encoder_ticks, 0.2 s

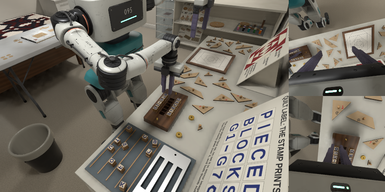R joints 79 13 -92 104 -102 89 -6, 363 8 843, 0 0 -100, 99 13 0, 24. L joints 105 77 -81 122 -74 107 -132, 339 340 1037, 0 0 -100, 0 100 0, 128. Torso joints 350. Base. Camera 691 -540 1387, -49 56 -67, 77 63 -4
2941,2197,1006,3232,888,3059,1980,24,3241,2925,1123,3441,1203,3271,548,128,350,0,0,2048

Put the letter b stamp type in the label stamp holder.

2956,2203,1016,3240,905,3068,1945,24,3241,2925,1123,3441,1203,3271,548,128,350,0,0,2048
